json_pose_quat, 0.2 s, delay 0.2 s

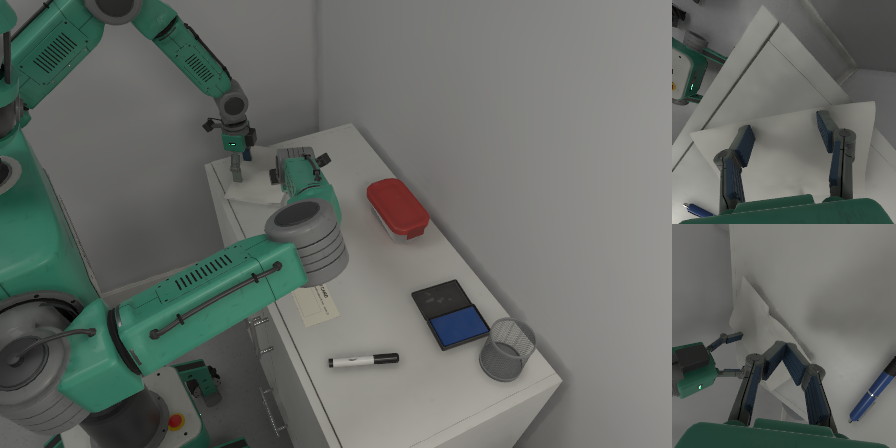R 573 113 883, 20 61 -76, -24 -73 -64, 0. L 528 276 830, 1 0 -100, 69 72 0, 75. Base. Camera 161 -704 1709, 38 56 -73, 83 -56 1
{"right": {"position": [0.573, 0.113, 0.883], "rotation": [0.339, -0.927, 0.150, -0.054], "gripper": 0.000}, "left": {"position": [0.528, 0.276, 0.830], "rotation": [0.004, 0.374, 0.927, 0.000], "gripper": 0.075}, "base": [0.000, 0.000, 0.000]}

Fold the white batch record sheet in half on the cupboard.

{"right": {"rotation": [0.339, -0.927, 0.150, -0.055]}, "left": {"position": [0.524, 0.272, 0.828], "rotation": [0.001, 0.509, 0.861, 0.000], "gripper": 0.076}}
